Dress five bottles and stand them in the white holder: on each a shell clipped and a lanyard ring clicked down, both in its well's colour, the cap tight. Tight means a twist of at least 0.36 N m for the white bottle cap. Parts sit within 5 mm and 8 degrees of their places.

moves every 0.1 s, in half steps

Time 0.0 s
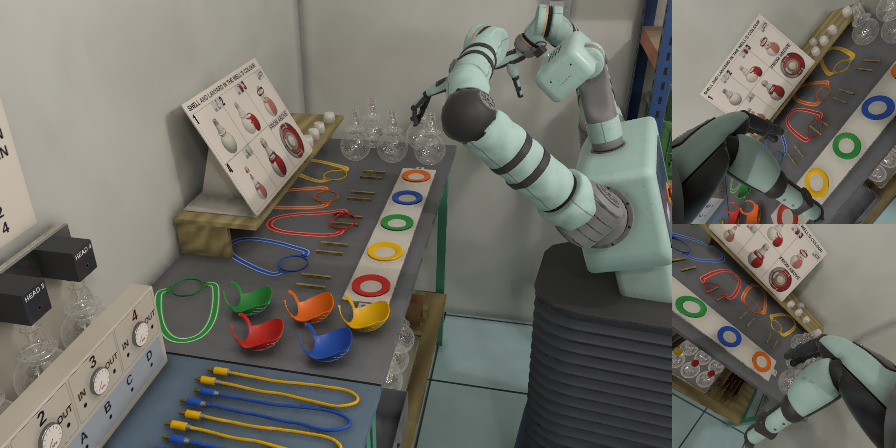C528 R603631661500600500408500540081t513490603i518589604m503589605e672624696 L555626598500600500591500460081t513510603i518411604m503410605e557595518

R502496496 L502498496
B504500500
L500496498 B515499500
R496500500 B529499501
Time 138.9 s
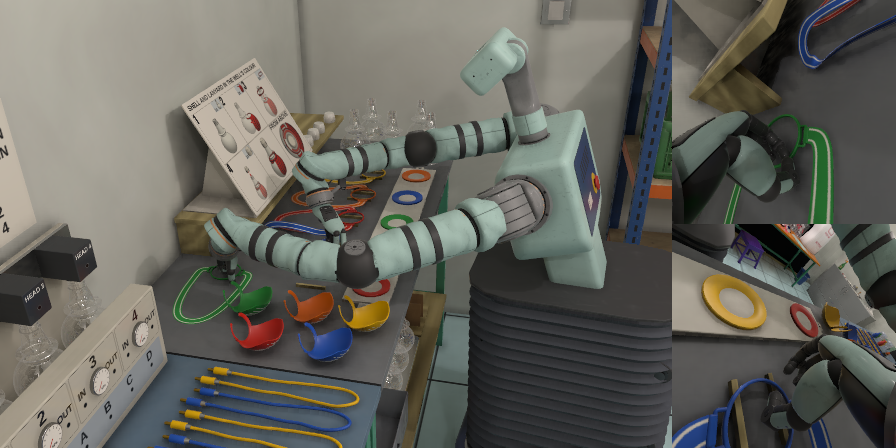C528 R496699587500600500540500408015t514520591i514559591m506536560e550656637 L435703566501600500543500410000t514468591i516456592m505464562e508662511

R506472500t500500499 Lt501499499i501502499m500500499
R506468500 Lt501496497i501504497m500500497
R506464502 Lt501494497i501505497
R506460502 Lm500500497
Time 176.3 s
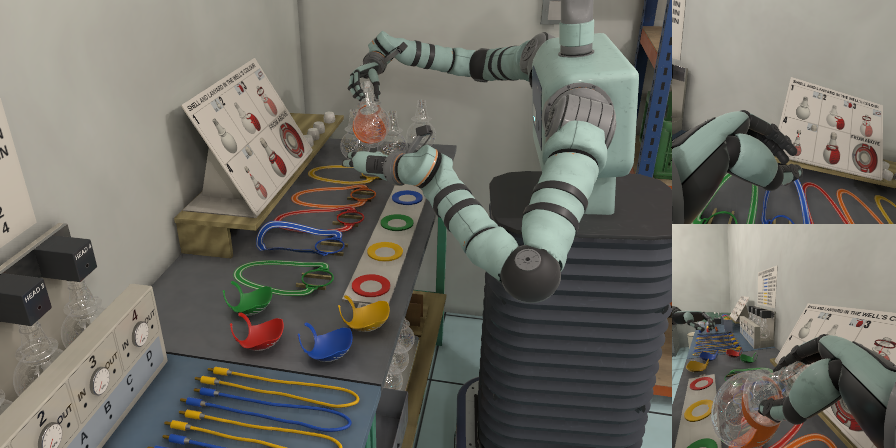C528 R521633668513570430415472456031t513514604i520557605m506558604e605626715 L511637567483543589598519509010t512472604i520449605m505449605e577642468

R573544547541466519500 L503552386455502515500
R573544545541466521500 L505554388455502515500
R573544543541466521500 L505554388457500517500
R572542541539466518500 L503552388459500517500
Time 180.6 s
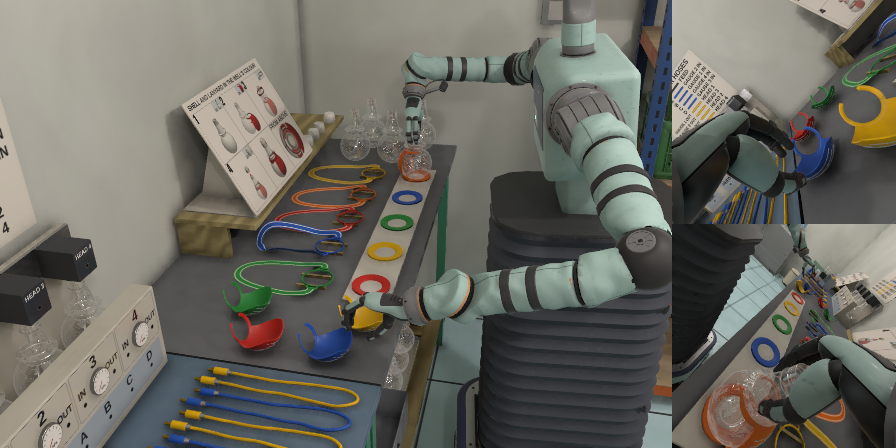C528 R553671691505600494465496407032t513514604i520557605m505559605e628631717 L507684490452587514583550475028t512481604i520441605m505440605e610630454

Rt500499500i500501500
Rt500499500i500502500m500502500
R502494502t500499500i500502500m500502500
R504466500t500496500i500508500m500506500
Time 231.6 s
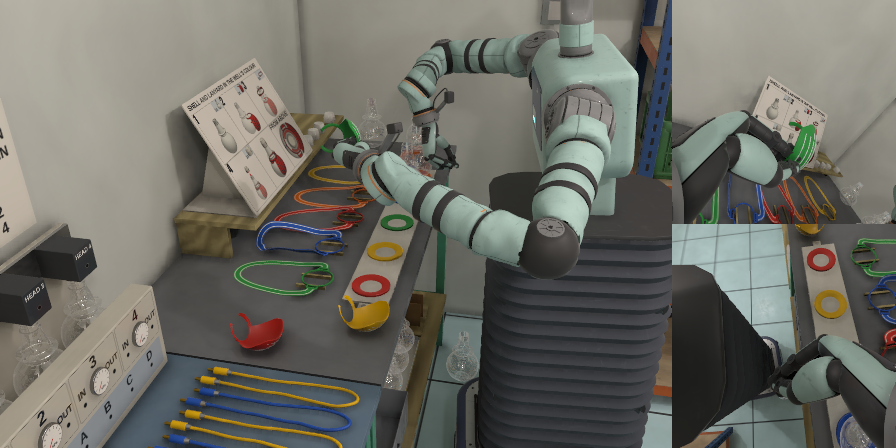C528 R569660619575566504446565446000t513540602i519542605m505538603e574615700 L509620555526513596596501474000t513468604i520459605m504459605e577628461

Li496512494
Li498515493m502507496
R502498502
R502498504 Li497511495m501508495
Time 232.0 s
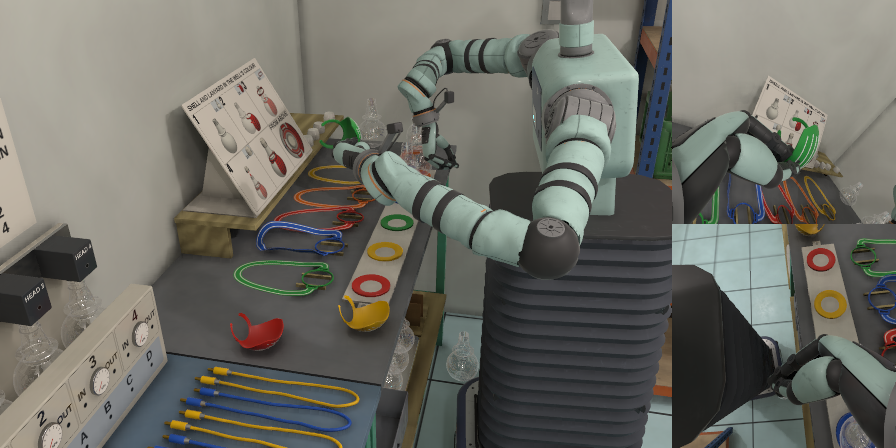C528 R568660619575566504446565446000t513540602i519542605m505538603e574615700 L509620555526513596596501474000t512468604i519461605m507459605e577628461

Li497509495m497511492
hold
Li497508496m498511493
Li496505498
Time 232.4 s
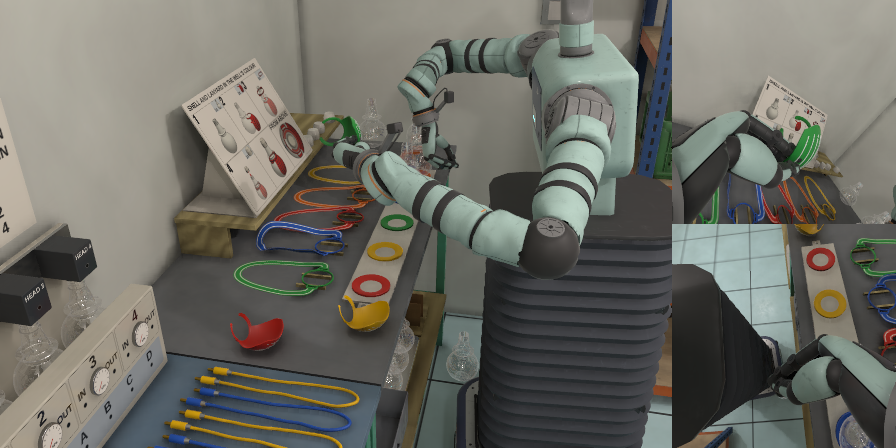C528 R568660619575566504446565446000t513540602i519542605m505538603e574615700 L509620555526513596596501474000t512468604i522461604m505459604e577628461

R505488512508500499500
R508470533522500493500 Li496508497m499511494
R514460539533500492500 Lt503480491i495512495
R520460535533498490500
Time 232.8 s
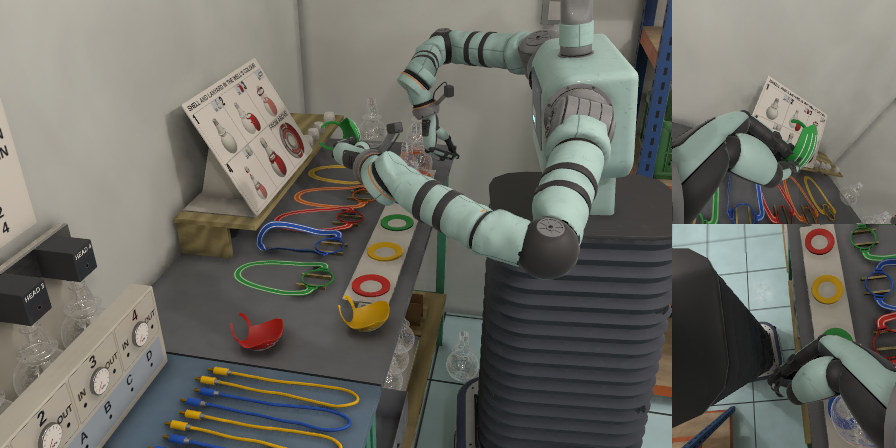C528 R569656624577563511448572453000t513540602i519542605m505538603e573606700 L509620555526513596596501474000t512467603i521459605m505458605e577628461

R524466530529498490500 Li495508497
R522474525525500492500
R517484519518500495500
R509492509508500499500 Li496511495m499510494
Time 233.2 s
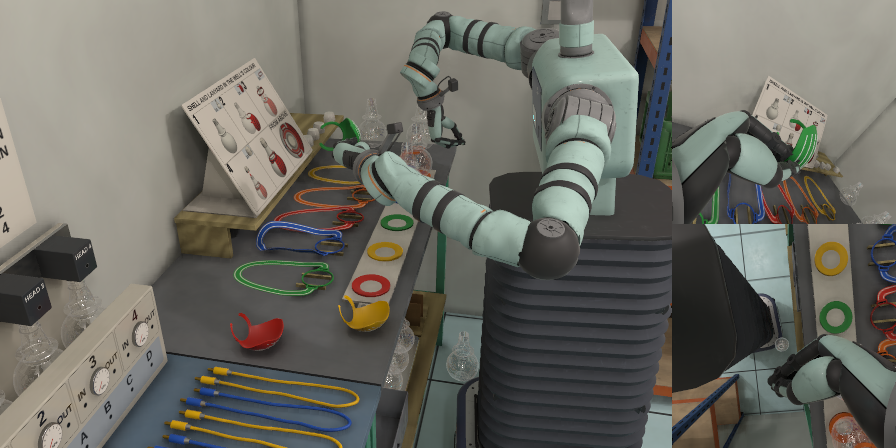C528 R574650631581554524453583470000t513540602i519542605m505538603e572597699 L509620555526513596596501474000t512468604i519460605m505459605e577628461

R504496502
hold
Lt504478490i496506497m497512492
R502502500 L504502502
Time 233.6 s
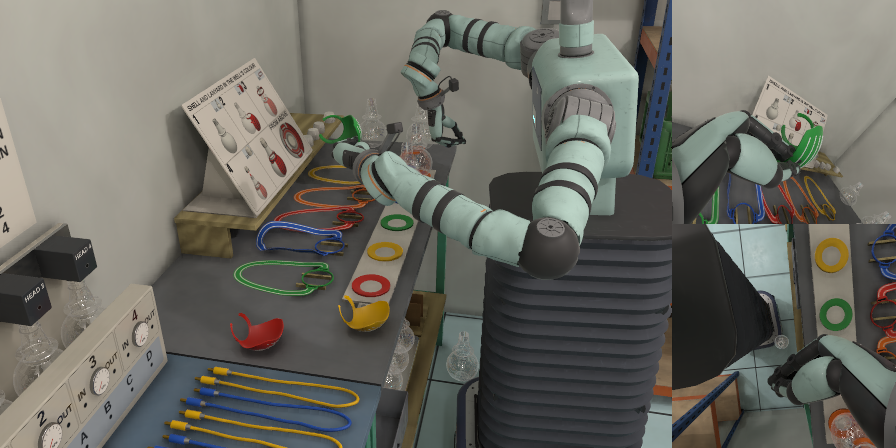C528 R574650631581553524454584471000t513540602i519542605m505538603e571596698 L509620555526513596596501474000t512468604i521462604m507459605e577628461

R502516500e494494496 L502518502e498536506
R502534502500500498500e488494495 L500534502500500498500i496509496m498511493e495564510
R500546502e486510495 L498546500i495511495m499510494e496572508
R498548502e486518497 L500548500e498568506
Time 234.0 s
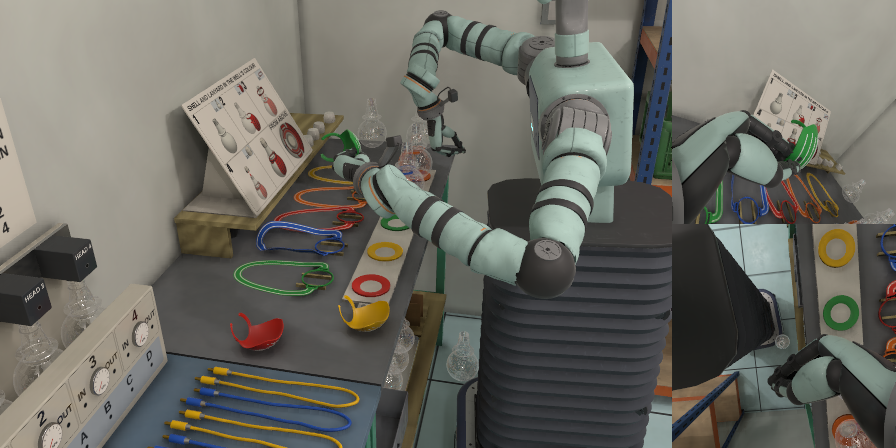C528 R575656631582553524454584471000t513540602i519542605m505538603e569597698 L509626555526513596596500474000t513468604i522460605m505459604e576639462

R500542500e486522497 L502542502i495509496e496562504
R504538500e486524499 L504536502e496558504
R506532500e488520499 L508528501m501509495e496550502
R504516500500500502500e494508500 L508512501500500502500e492538498
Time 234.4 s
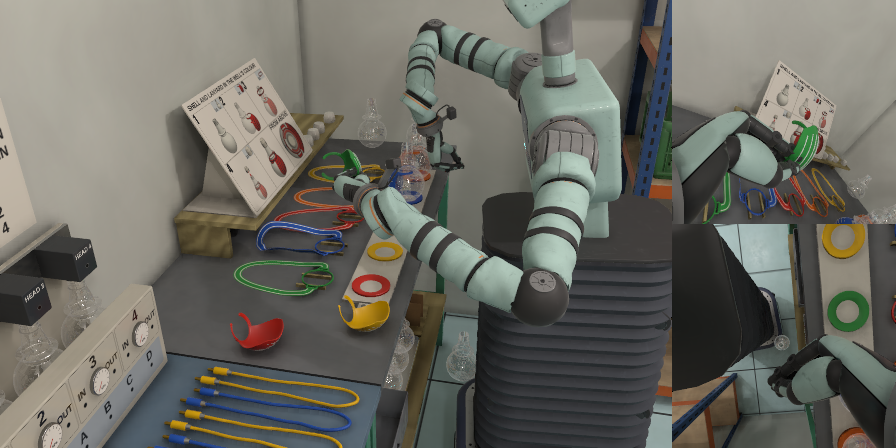C528 R574667631582553524454584471000t513540602i519542605m505538603e566602697 L509637555526513596596500474000t512468604i522460605m503459605e576652463

R504500500e498498500 L506498500
Re500496500 Lm503508496
hold
Li494510495m501509494
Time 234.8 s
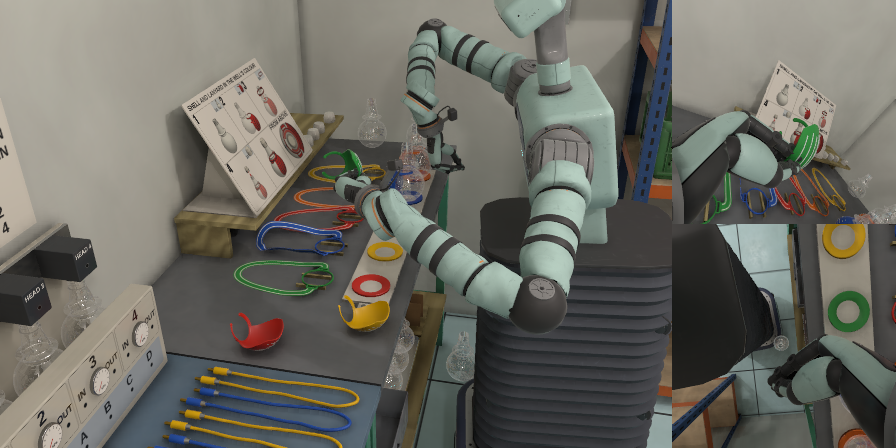C528 R574667631581553524454584471000t513540602i519542605m505538603e566601697 L510637555526513596596501474000t513468604i522460605m506458605e576654462

Lm498512492
R509508513500496498500t502514493i498490496m500495497
R528526534502488492500t500496500i501507501m501511502
R547542551503480486500t499471503i502526501m502529503 Li494511495m499510494
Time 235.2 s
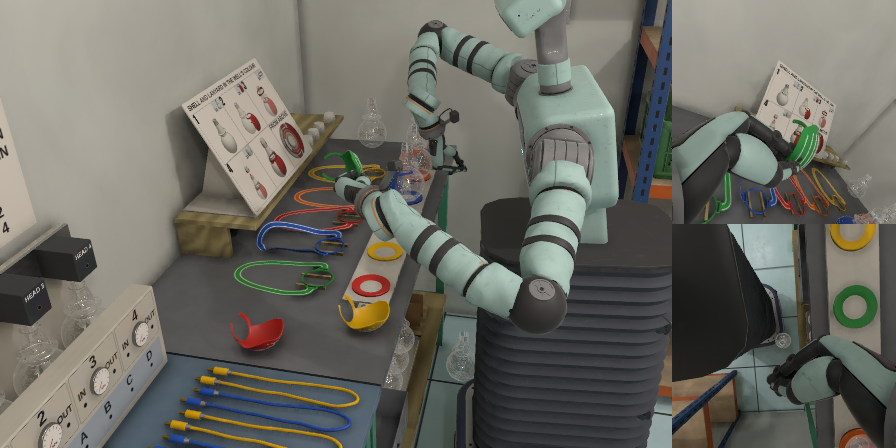C528 R576669633581552526456585470000t514540602i521542606m506538603e567603699 L509637555526513596596501474000t513468604i522460605m505459605e576654462

R558552562503474482500t498461502i499537500m501535503
R566556564501474482500i499529499m500530501
R570558561497474480500m498518499
R573560557493474480500t500492499
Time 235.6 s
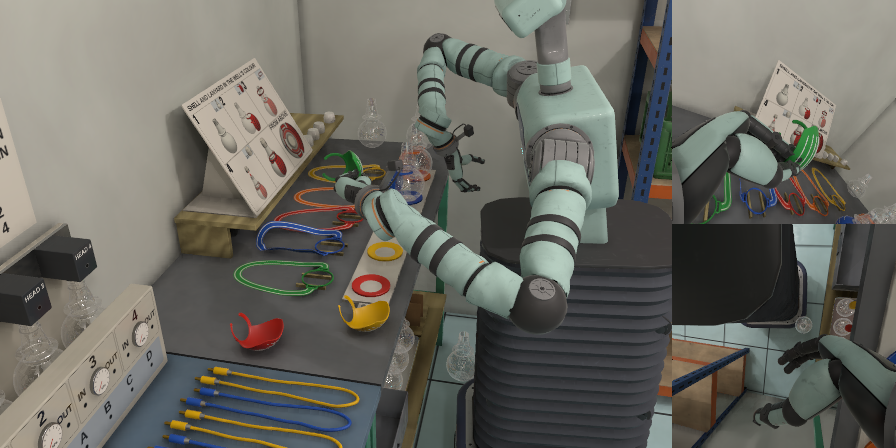C528 R591682649581539544477590463059t513504605i520577606m506575606e572614705 L509637555526513596596501474000t512469604i522461605m503459605e576654462

R575562551491476479500
R579564543487480479500m500501500
R580566535483484479500
R580568527481490479500
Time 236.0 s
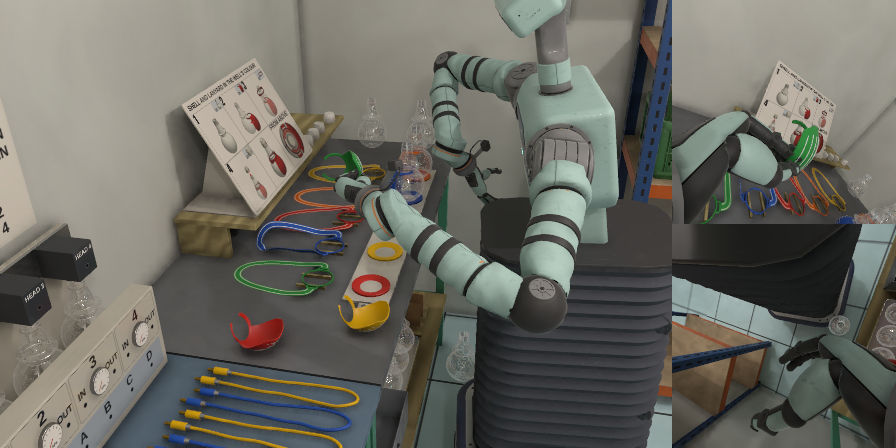C528 R606695658579531553496589454065t513501604i520578606m505578605e581628711 L509637555526513596596501474000t512469604i522461605m503459605e576654462

R579572519479496481500
R573578513477502483500
R568584504477508485500
R560588500479514491500 Lt505477490i494511494
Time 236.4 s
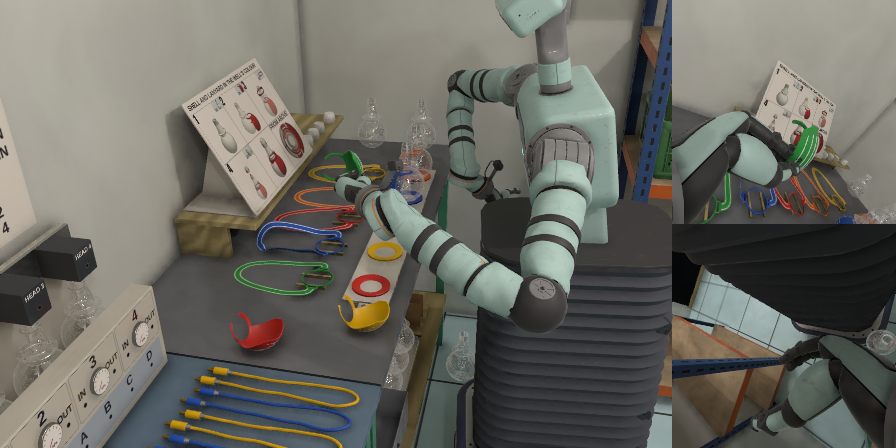C528 R625714661584525548511578438065t513501604i520578605m506578605e592642714 L509637555526513596596501474000t512469604i522461605m503459605e576654462

R548594497478520497500
R536596494478524501500
R522596493480526507500 Lt505478490i495513493m501510494
R510596497483530513500
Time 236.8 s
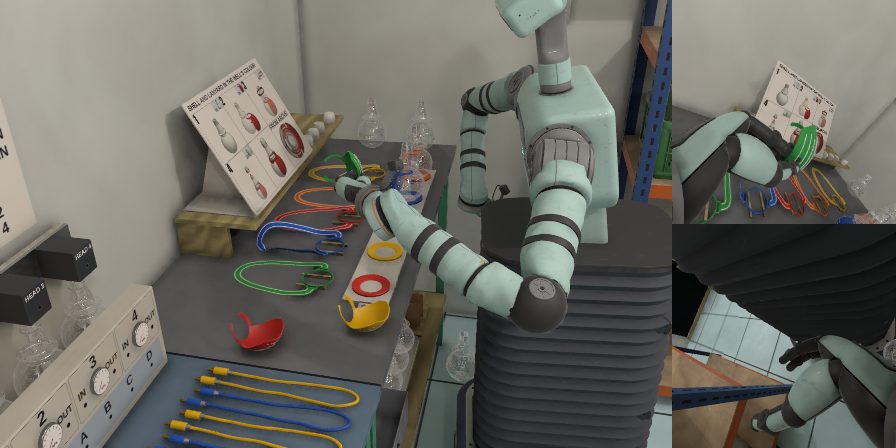C528 R633736660591530528501567425065t513501604i520578605m506578605e602655713 L509637555526513596596501474000t512468604i520460605m503459605e575654462

R496592498487534515500
R484584499489536517500
R474578502489536521500
R466570504491540521500
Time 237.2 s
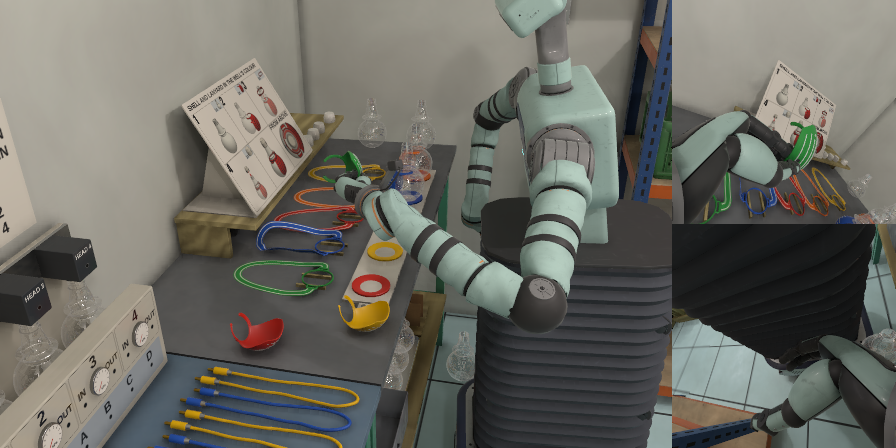C528 R630757659591542500473558423065t513501604i520578605m506578605e611663711 L509637555526513596596501474000t513468604i519459605m505459605e575654462

R460562505491544521500
R453552507489546521500
R449540511489552521500
R447530509487556523500
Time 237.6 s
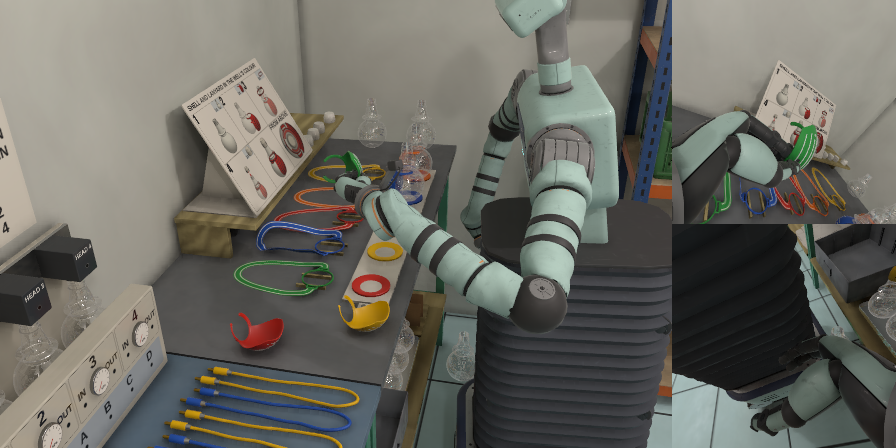C528 R620770659578553465440546435065t513501604i520578605m506578605e622670707 L509637555526513596596501474000t513468604i519459605m505459604e575654462

R447518507483556523500e572534466 Lt503479490i496514493
R449506509480556525500e579538455
R453496509476558527500e580540445
R457488507476554527500e568538442
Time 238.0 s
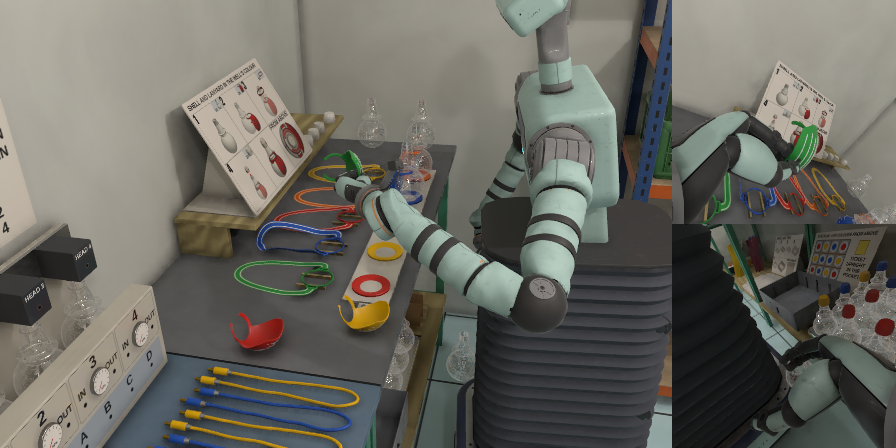C528 R608772661545555430411525462065t513501604i520578605m506578605e638678698 L510637555526513596596501474000t513468604i520460605m505459605e576654462

R466482506480546525500e554532445
R474480506483538521500e539526450
R482482505485528519500e525522457
R486484503489520515500e516518467
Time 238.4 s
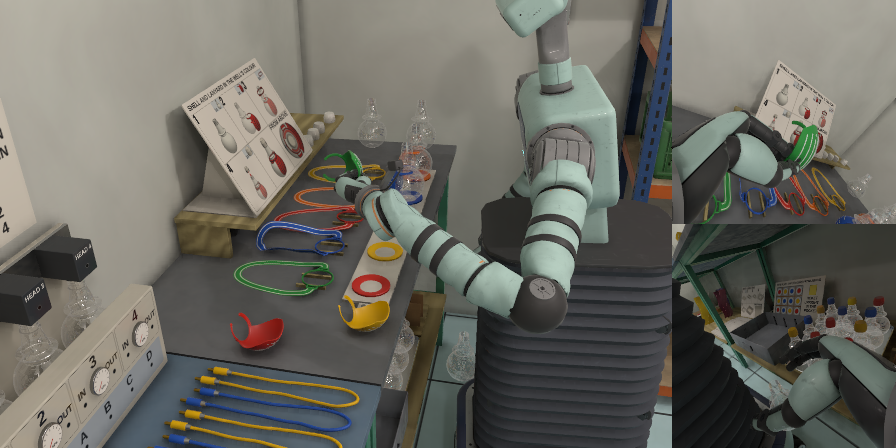C528 R601769662514550415401506487065t513501604i520578605m506578605e648684688 L509637555526513596596501474000t513468604i520460605m505459605e575654462

R488486501493516512500e514512475
R492490501495512510500e507508482
Re502504492
hold
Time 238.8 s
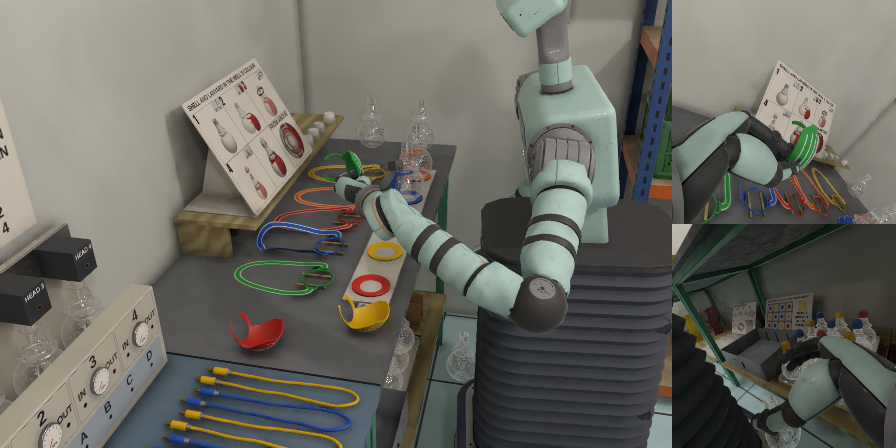C528 R599768662503548412400500496065t513501604i520578605m506578605e650686684 L509637555526513596596501474000t513468604i520460605m505459605e575654462

hold
R500496500
R502500500498500500500 L502500500
R502512498e501520484 L500512500e496520502
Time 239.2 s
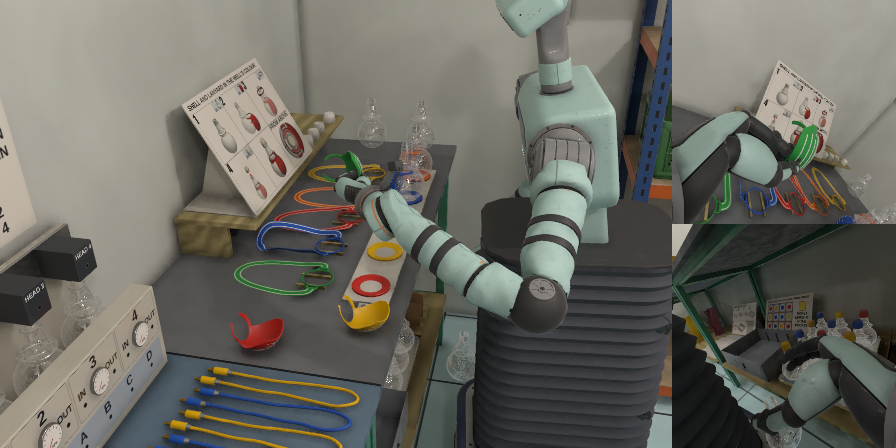C528 R599768662503547412400500496065t513501604i520578605m506578605e649686684 L509638555526513596596501474000t513468604i520460605m505459605e575654463

R502526498500500498500e507540476 L500530500e494536502
R504538498e505550478 L498542500500500498500e494548500
R502548500e493554480 L498548500e496552500
R502548500500500500500e491554483 L502548500e496550500
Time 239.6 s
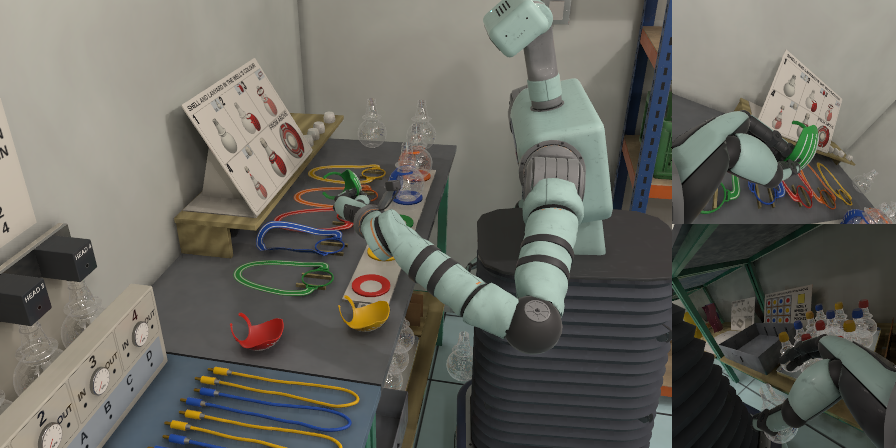C528 R600777662504547412400501496065t513501604i520578605m506578605e649697678 L509648555526513596596500474000t513468604i520460605m505459605e575664463

R502542500e497548488 L502542500e496548498
R502538500e501544492 L502536500e494546498
R502536500e502542494 L502534500e492544498
R500536500e501544492 L504536500e494544498
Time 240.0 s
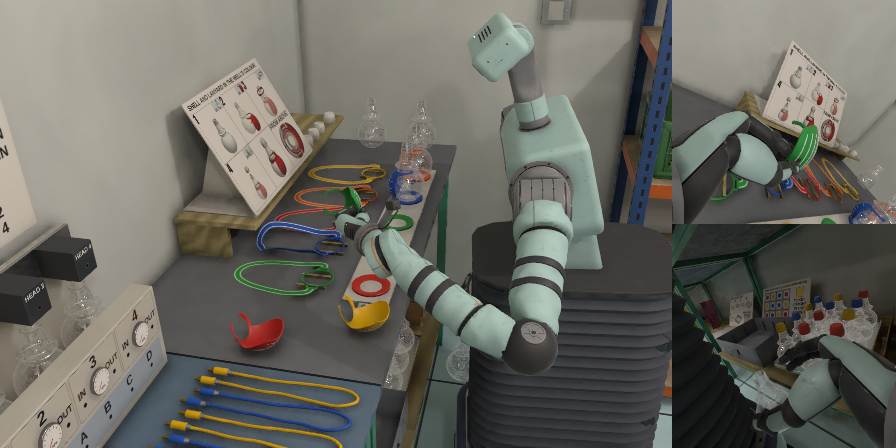C528 R600787662504547412400501496065t513501604i520578605m506578605e649707676 L509659555526513596597500474000t513468604i520460605m505459605e574674462

R500534498e502542492 L504534500e494542498
R500534498e500542494 L504532500e492542498
R498534500e498542494 L504532500e492544498
R498530502e502540494 L504526500e492542498
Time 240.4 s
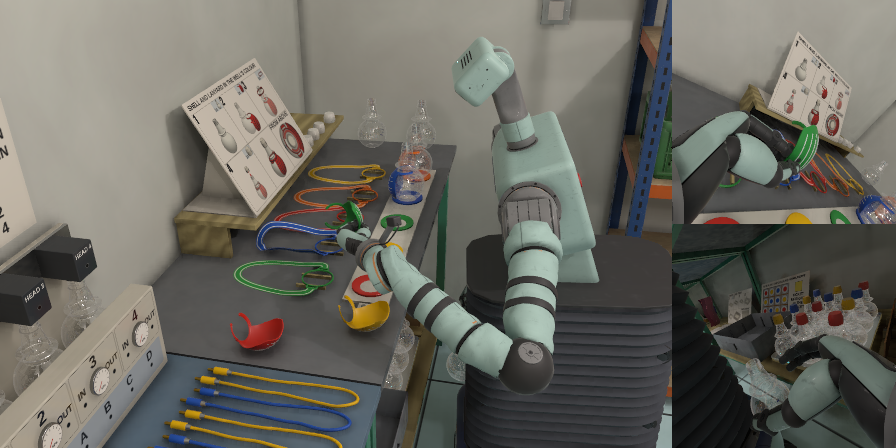C528 R600796662504547412400501496065t513501604i520578605m506578605e649716675 L509667555526513596597500474000t513468604i520460605m505459605e573683461

R498518502500500502500e510534493 L504512500502502502500e490536495
R498504500e508518493 L506498500e492520498
hold
hold
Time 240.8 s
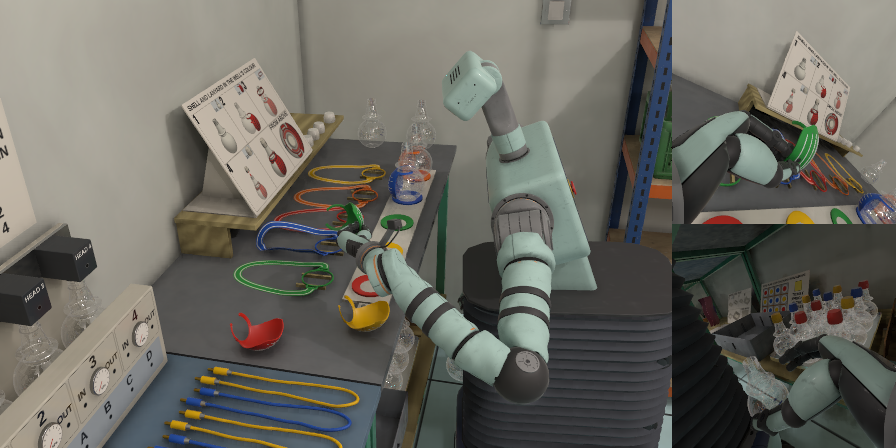C528 R599797662504547412400500496065t513501604i520578605m506578605e651720674 L509667555527513596596501473000t513468604i520460605m505459605e572687460

hold
hold
R483504487498492500500t500503500i500498500m500497500 L500500500
R468508474498484500500t500505500i500499500m500498500
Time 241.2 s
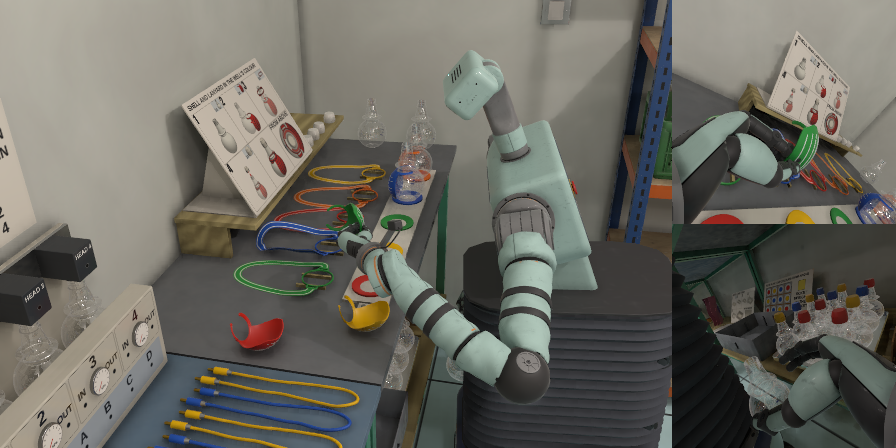C528 R597798660508546412400500491063t513502604i520577605m506577605e649721674 L509667555527513596596501473000t513468604i520460605m505459605e572688460

R462510468498482500500t500513500i499495500m500494499
R460512465498480500500t500502500i500499500m500499500
R458512465496478500500t500498500i500499500m500499500
R458510465496480500500
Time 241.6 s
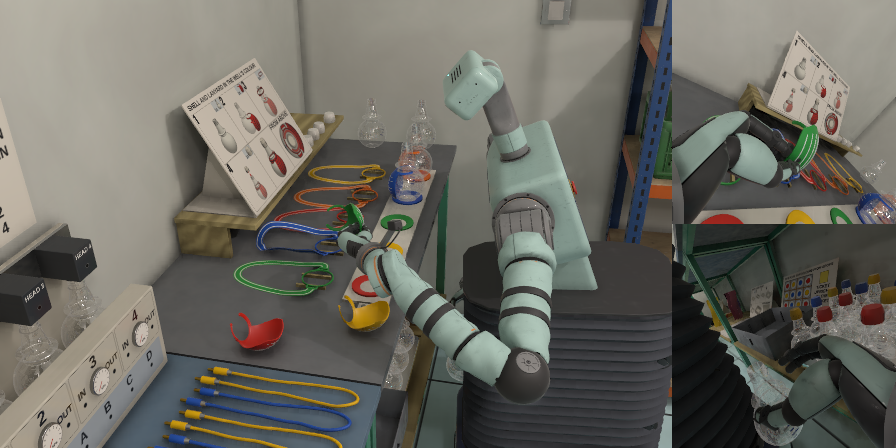C528 R589800653520544412402500478055t513507604i520575605m506574605e640726675 L509667555527513596596501473000t513468604i520460605m505459605e572688460

R460508465498480500500t500497500
R464508470498482500500
R470508474498484500500
R477506481500488500500
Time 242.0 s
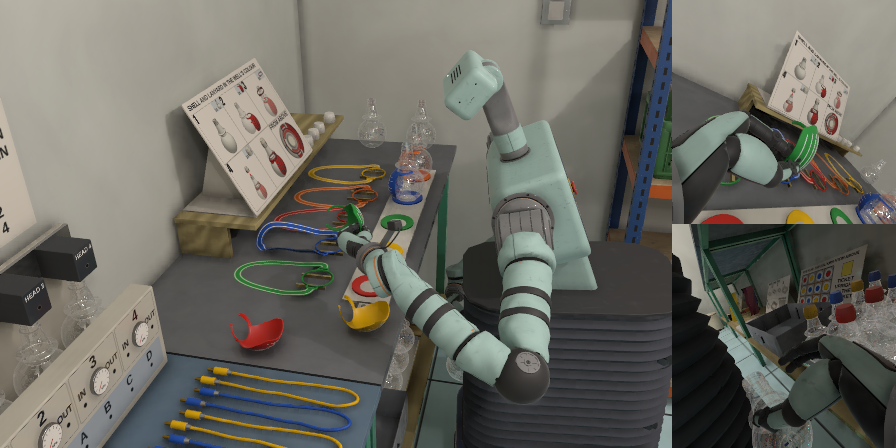C528 R581803646532542415407500465058t513504604i520575605m506574605e630730675 L509667555527513596596501473000t513468604i520460605m505459605e572688460

R489502491
R498498498500498500500
hold
R502498500
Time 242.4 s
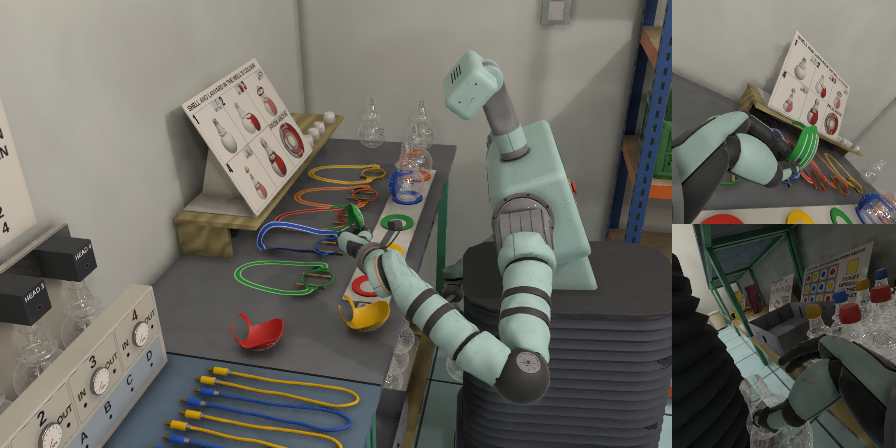C528 R580803645535542416408500462058t513504604i520575605m506574605e628731675 L509667555527513596596501473000t513468604i520460605m505459605e572688460

R502500498
R505506486
R509512477
R512516475
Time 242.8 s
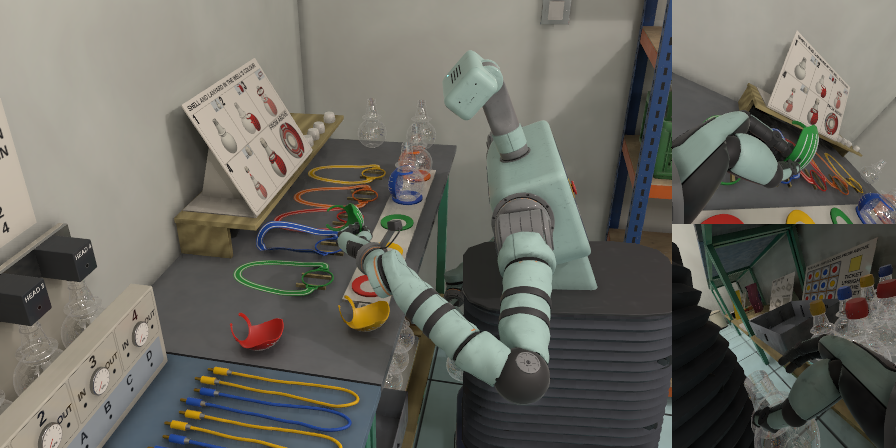C528 R581805642534542416408500462058t513504604i520575605m506574605e627731674 L509667555527513596596501473000t513468604i520460605m505459605e572688460

R510516475
R507514476
R507512480
R507508482
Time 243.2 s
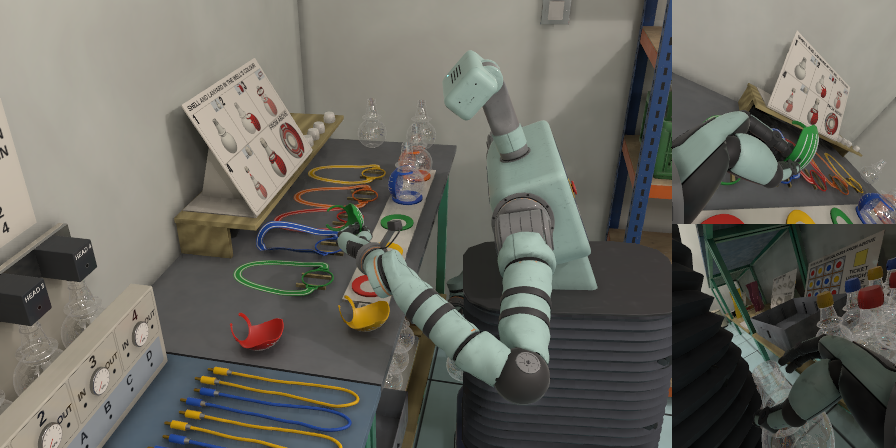C528 R583809637534542416408500462058t513504604i520575605m506574605e626733670 L509667555527513596596501473000t513468604i520460605m505459605e572688460

R507508484
R507506488
R504502492
hold
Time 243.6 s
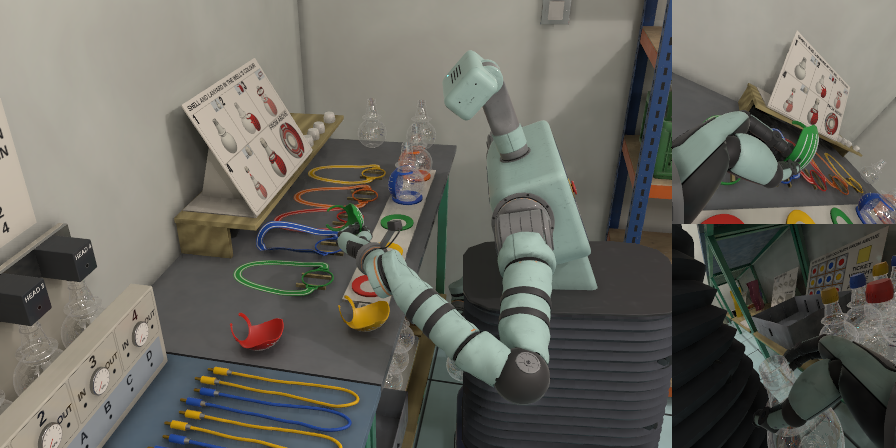C528 R584810634534542416408500462058t513504604i520575605m506574605e626733668 L509667555527513596596501473000t513468604i520460605m505459605e572688460

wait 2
Rt500505500i500496500m500495500
hold
Rt500505500i500496500m500495500
Rt500504500i500496500m500495500
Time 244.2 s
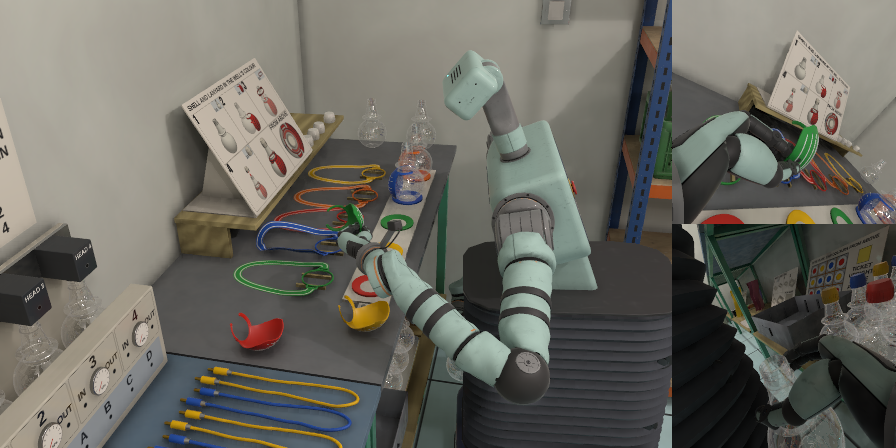C528 R584810634534542416408500462050t513508605i520571605m505570605e626733668 L509667555527513596596501473000t513468604i520460605m505459605e572688460

Rt500504500i500496500m500495500
Rt500504500i500495500m500495500
Rt500504500i500495500m500495500
Rt500504500i500495500m500495500
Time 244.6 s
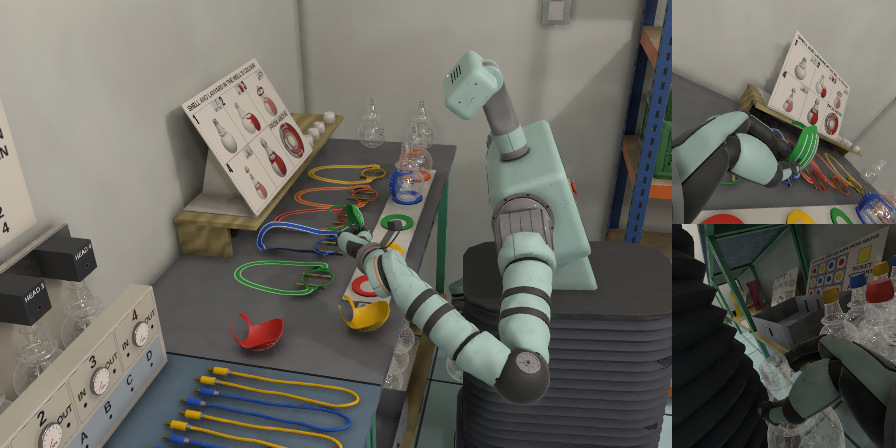C528 R584810634534542416408500462040t513513605i520566606m505564605e626733668 L509667555527513596596501473000t513468604i520460605m505459605e572688460

Rt500504500i500495500m500495500
Rt500504500i500495500m500495500
Rt500504500i500494500m500495500
Rt500504500i500494500m500495500
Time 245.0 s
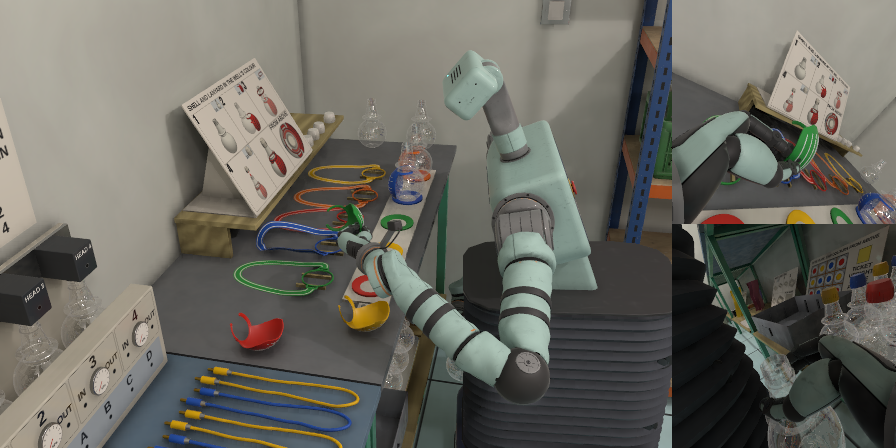C528 R584810634534542416408500462030t513517605i520560606m505558605e626733668 L509667555527513596596501473000t513468604i520460605m505459605e572688460

Rt500504500i500494500m500495500
Rt499500500i500494500m500500499
Ri500494500
Ri500494500
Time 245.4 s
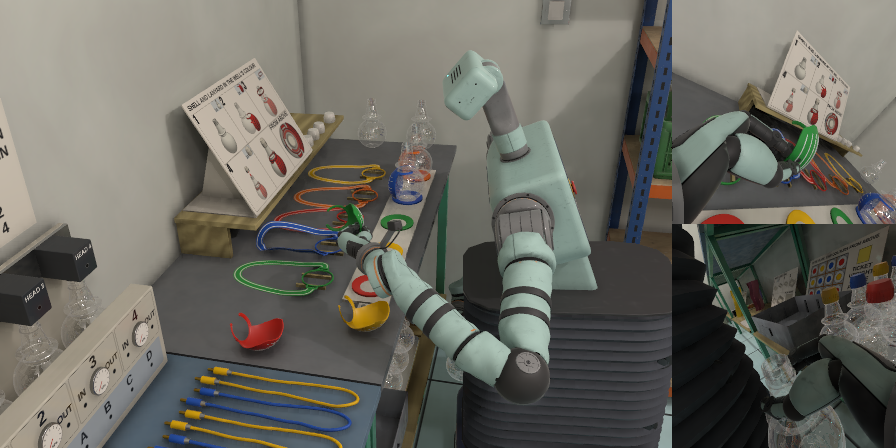C528 R584810634534542416408500462025t513517605i520553606m506557605e626733668 L509667555527513596596501473000t513468604i520460605m505459605e572688460

Ri500494500
Ri500494500m500501501
Ri500494500
Rt500503499i500498499
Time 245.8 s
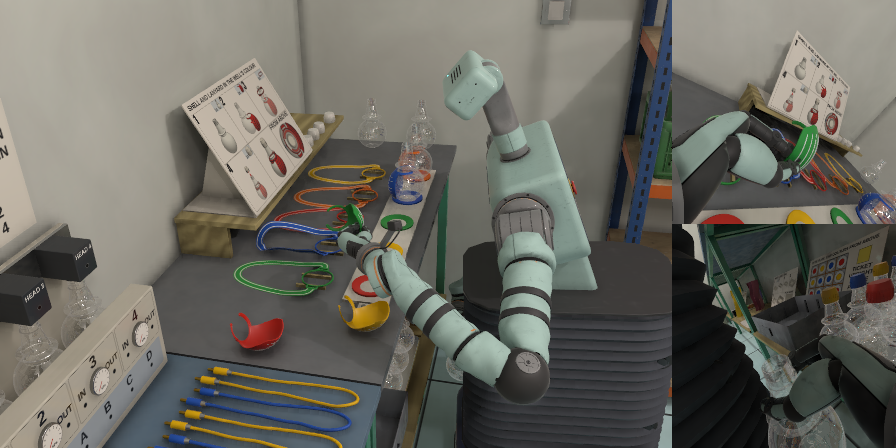C528 R584810634534542416408500462024t512516605i520547606m506558605e626733668 L509667555527513596596501473000t513468604i520460605m505459605e572688460

Rt501512498i499496498m500496499
Rt502519496i498494497m499493497
Rt502520495i498492497m499491497
Rt501513496i498492496
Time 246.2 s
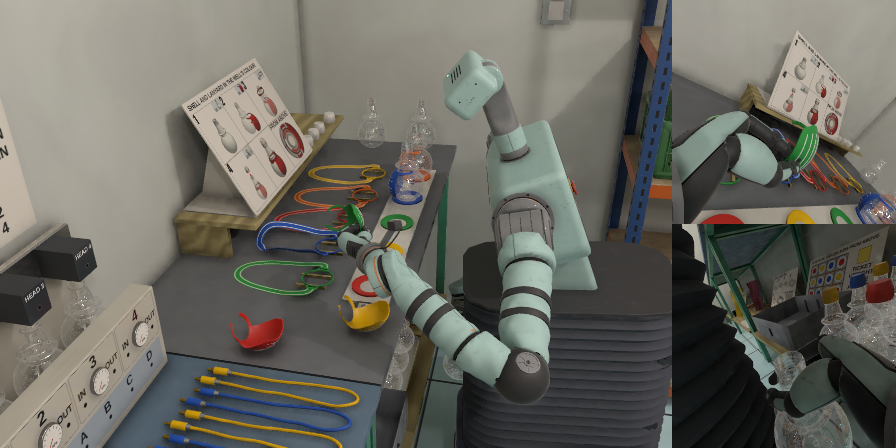C528 R584810634534542416408500462003t514531602i519541604m505552603e626733668 L509667555527513596596501473000t513468604i520460605m505459605e572688460

Rt500507498i499494498m500495499
R500498498t500500501i500497500m500500501
Rt500501501i500497500m500500501
Rt501503500i499496499m500500501
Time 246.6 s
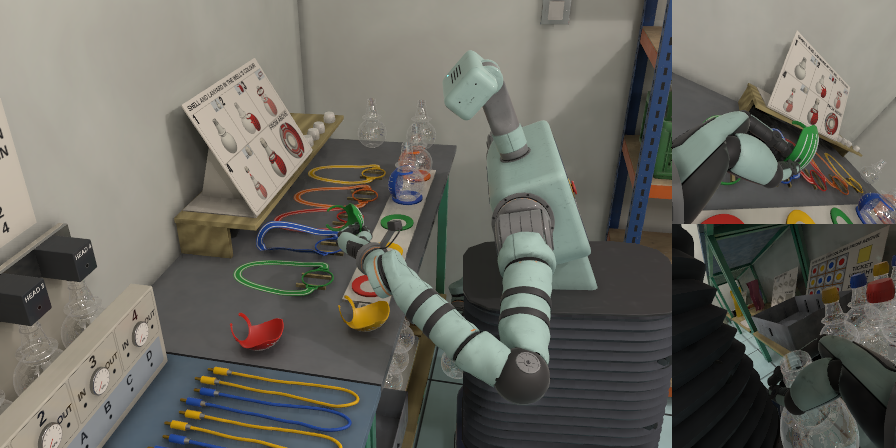C528 R584810634534542416408500462000t513532602i520540604m505549603e626733668 L509667555527513596596501473000t513468604i520460605m505459605e572688460

Rt501506499i499495499m500498500
Rt501506498
Rt501507498i498494498m500498499
R500496500m500498500 Lt503479491i494515493
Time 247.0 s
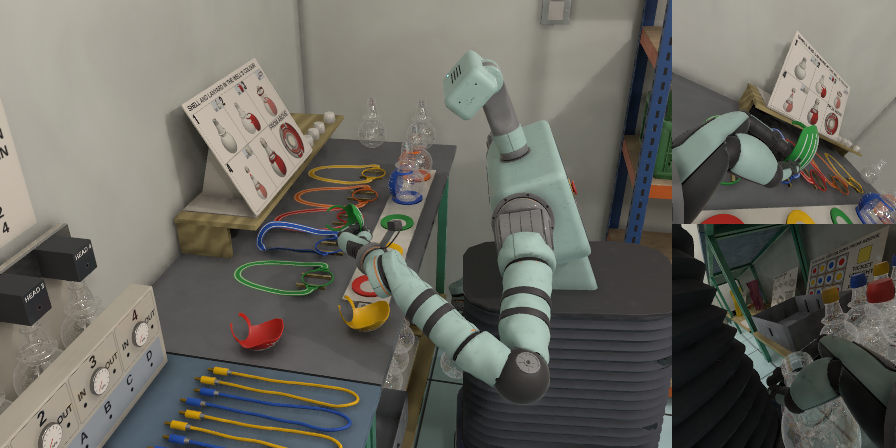C528 R584810634534542416408500462000t514532603i520540605m505547603e626733668 L509667555527513596596501473000t513468604i520460605m505459605e572688460

R500494500
R502492500
R502492500t502507498i498493497m500499500
R502496500
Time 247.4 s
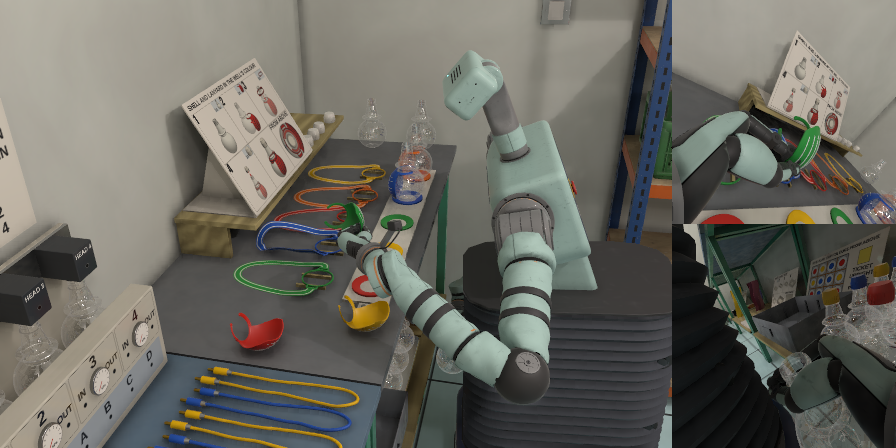C528 R584809634534542416408500462000t513533603i520539605m505546603e627733668 L509667555527513596596501473000t512469604i520462604m505459605e572688460

R504498498
R508496497 Lt505477490i495512494
R510496497
R510498497t502508498m500499500
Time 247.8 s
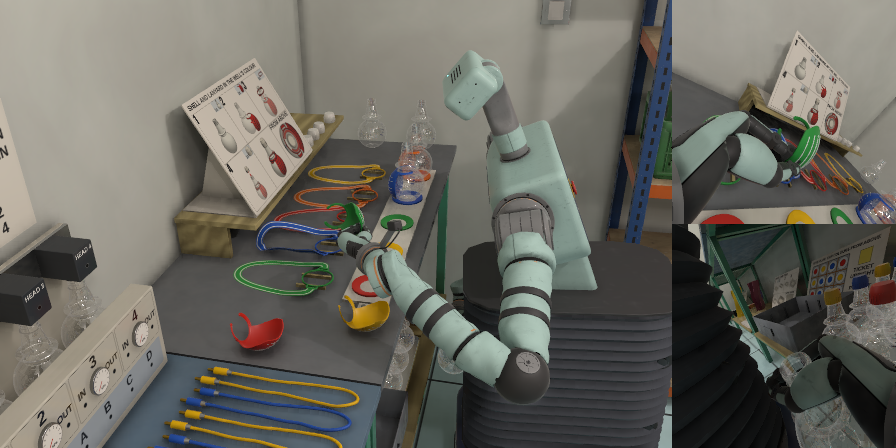C528 R585809633534542416408500462000t513533603i520539604m505546603e629733668 L509667555527513596596501473000t512469604i520461604m505459605e572688460

R510498495
R510498495
R508498497
R506498498
